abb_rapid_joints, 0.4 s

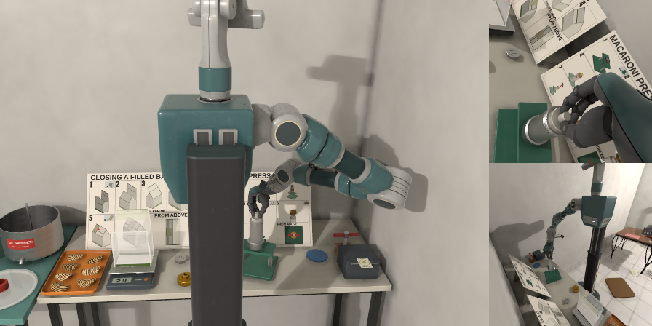R joints 0 61 -34 127 41 -45 10, 374 -149 986, 3 4 -100, 76 65 5, 2, tips 15 37 123, 25 58 125, 6 50 124, -10 43 56, -22 42 51. Torso joints 898. Base. Camera -869 -4 1688, 92 -7 -38, -7 -100 2
MoveAbsJ [-0.4,61.0,-33.6,126.8,40.5,-45.0,10.4], vmax, fine, tool0;
g_MoveTo 2.5;
Set_thumb [14.7,36.5,123.4];
Set_index [24.9,58.3,125.4];
Set_middle [5.6,49.7,123.5];
Set_ring [-10.4,43.3,55.6];
Set_little [-22.0,41.5,51.0];
Set_torso [897.7];
Set_base [0.0,0.0,0.0];

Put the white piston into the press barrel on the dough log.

MoveAbsJ [-0.9,60.2,-34.1,125.7,39.6,-44.2,10.0], vmax, fine, tool0;
g_MoveTo 0.5;
Set_thumb [18.6,50.3,118.5];
Set_index [21.6,44.2,120.3];
Set_middle [5.6,48.6,123.4];
Set_ring [-10.6,43.6,55.3];
Set_little [-21.2,40.7,51.7];
Set_base [0.0,-0.1,0.0];
